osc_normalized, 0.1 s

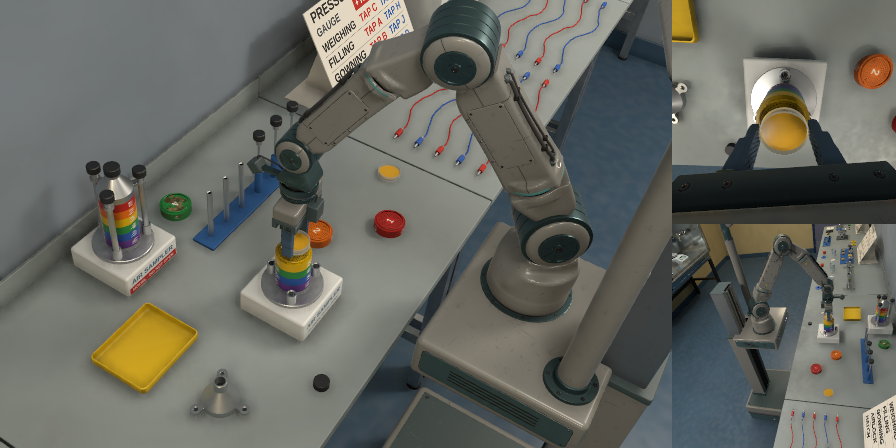R 466 135 186, 0 0 -100, 14 -99 0, 54. Base. Camera -51 996 1249, 32 -63 -71, -85 -52 8

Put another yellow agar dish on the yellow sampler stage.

[0.000, 0.000, 0.000, 0.000, 0.000, 0.000, 0.15, 0.000, 0.000, 0.000]
